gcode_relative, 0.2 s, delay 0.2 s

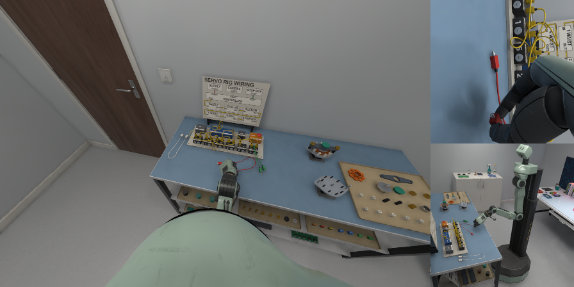R 495 -173 42, 23 -60 -77, 95 32 3, 1, tips 19 42 148, 21 71 150, 8 54 76, -14 51 67. Base. Head -8 50. Camera 106 -10 778, 64 -9 -76, -13 -99 0

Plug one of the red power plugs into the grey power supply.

G91 G1 X-9.7 Y-17.5 Z0.3 A0.0 B-0.2 C7.2 S0.4
